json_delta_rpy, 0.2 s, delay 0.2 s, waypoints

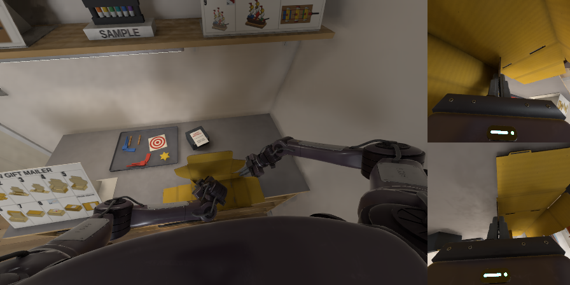R 414 -209 853, -4 61 -79, -100 0 5, 2. L 378 34 856, 42 40 -81, -65 76 4, 2. Base. Head -9 54. Camera 127 -13 1587, 57 -9 -82, -15 -99 0

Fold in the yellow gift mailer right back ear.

{"right": {"position": {"x": 0.8, "y": 0.5, "z": 0.9}, "rotation": {"roll": 0.3, "pitch": 0.1, "yaw": 0.3}, "grip": 0.00}, "left": {"position": {"x": 3.6, "y": -3.2, "z": -0.9}, "rotation": {"roll": 0.5, "pitch": -0.3, "yaw": 4.8}, "grip": 0.00}, "head": {"pan": -0.2, "tilt": -0.2}}
